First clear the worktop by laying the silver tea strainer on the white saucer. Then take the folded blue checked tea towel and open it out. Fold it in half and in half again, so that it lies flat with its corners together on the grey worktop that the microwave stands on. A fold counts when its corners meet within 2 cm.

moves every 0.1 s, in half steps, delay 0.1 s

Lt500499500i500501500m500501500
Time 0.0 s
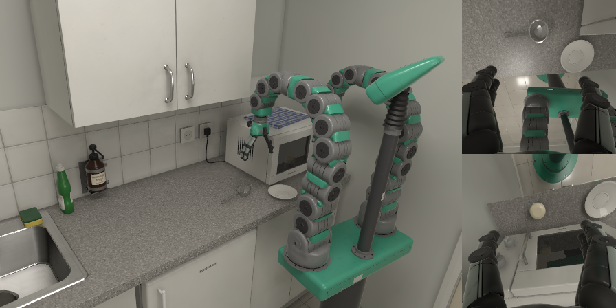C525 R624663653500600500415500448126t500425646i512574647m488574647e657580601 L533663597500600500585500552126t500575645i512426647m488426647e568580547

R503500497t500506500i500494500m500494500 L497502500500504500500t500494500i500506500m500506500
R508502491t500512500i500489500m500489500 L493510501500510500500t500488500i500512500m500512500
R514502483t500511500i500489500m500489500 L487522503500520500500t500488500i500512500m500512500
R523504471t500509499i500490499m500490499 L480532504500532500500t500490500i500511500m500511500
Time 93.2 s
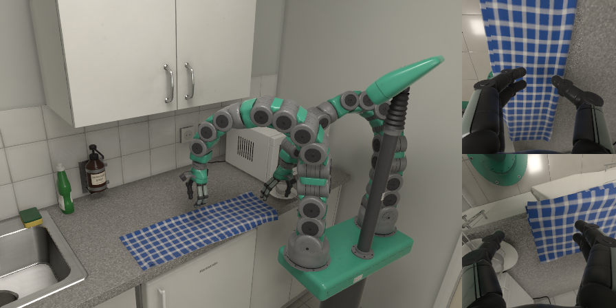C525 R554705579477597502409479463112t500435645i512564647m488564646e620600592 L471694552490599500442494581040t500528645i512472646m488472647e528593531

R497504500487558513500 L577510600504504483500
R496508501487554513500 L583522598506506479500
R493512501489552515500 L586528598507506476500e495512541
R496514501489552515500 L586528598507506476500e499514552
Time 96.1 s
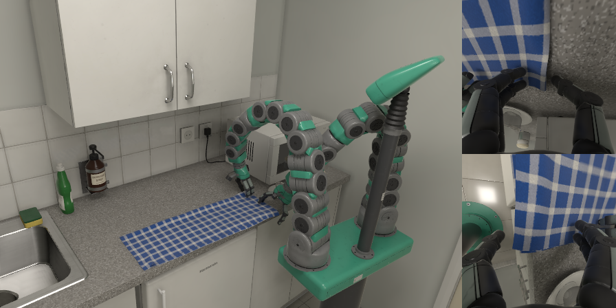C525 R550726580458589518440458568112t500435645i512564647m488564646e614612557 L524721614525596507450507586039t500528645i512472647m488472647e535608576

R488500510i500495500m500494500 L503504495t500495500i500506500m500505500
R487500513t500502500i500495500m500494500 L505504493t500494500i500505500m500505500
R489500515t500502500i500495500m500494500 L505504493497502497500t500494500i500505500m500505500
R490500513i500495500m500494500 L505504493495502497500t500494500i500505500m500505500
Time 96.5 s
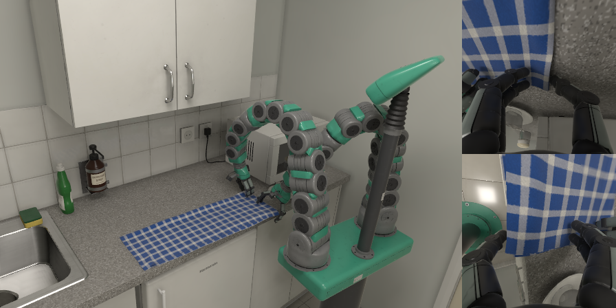C525 R547726582459589518440458568098t500441645i512557647m488555646e611612560 L524721613526596507450507586027t500523646i512478647m488479647e535608576

R492498509t500503500i500495500m500494500 L504504492t500494500i500505500m500505500
R497494503t500503500i500495500m500494500 L504506492496500498500t500494500i500505500m500505500
R500490497t500504500i500495500m500494500 L503506495495502497500t500494500i500505500m500505500
R503486495t500504500i500495500m500494500 L503504495493502495500t500494500i500505500m500505500
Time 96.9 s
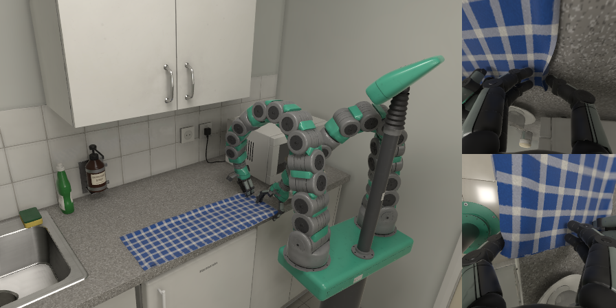C525 R547725584459589518440458568089t500444645i512552646m488549646e611612561 L525721612527596505451510586017t500518646i512483647m488484647e535608576

R503486495t500504500i500495500m500494500 L505504493t500494500i500505500m500505500
R502486496t500504500i500495500m500494500 L505506491496500498500t500494500i500506500m500505500
R503486497t500505500i500495500m500494500 L505504491496500498500t500494500i500506500m500505500
R503486497t500505500i500495500m500495500 L505504491t500494500i500505500m500505500
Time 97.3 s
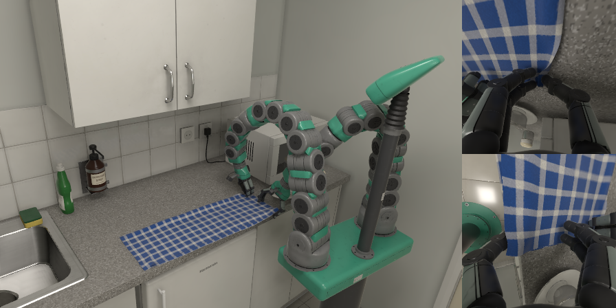C525 R548722582458589518440458568077t500449645i512545646m488541646e614609560 L526721611529596502451513586004t500511646i512489647m488490647e535608578

R502486496t500505500i500495500m500495500 Lt500494500i500506500m500506500
R502486496t500504500i500495500m500495500 L503504495t500493500i500506500m500506500
R502490499t500504500i500495500m500495500 Lt500498499i500501499m500507499
R500492500t500505500i500495500m500495500 Lt500493497i500504498m500505498
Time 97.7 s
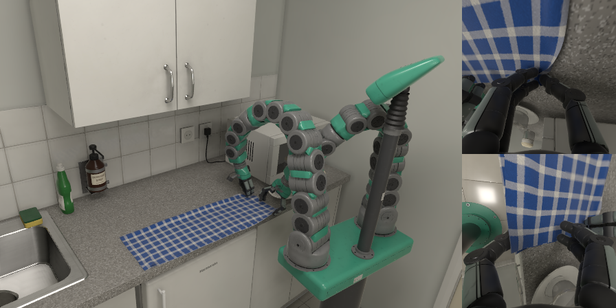C525 R548719582458589518440458568067t500454645i512540646m488537646e616608560 L526721610529596501451513586000t500509648i512491648m488493648e535608577

Rt500505500i500495500m500495500 Lt500487494i500510496m500510495
R500496500t500505500i500495500m500495500 L502502499t500481491i500514494m500513493
Rt500505500i500495500m500496500 Lt500480490i500516494m500515493
Rt500505500i500495500m500495500 Lm500514493
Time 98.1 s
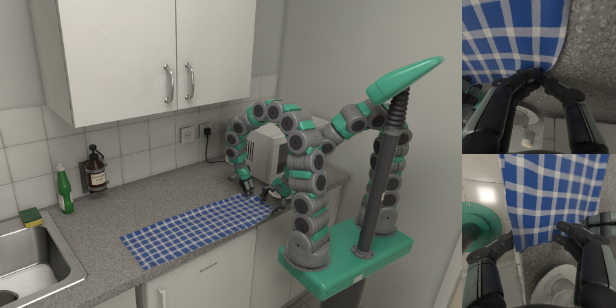C525 R548718582458589518440458568056t500460645i512535646m488531646e616607560 L526721610529596501451514586000t500506646i512494646m488495647e535608577

R502502499t500505500i500495500m500496500
R503502497t500505500i500495500m500496500
R505502496t500505500i500495500m500496500
R503502495t500505500i500495500m500496500
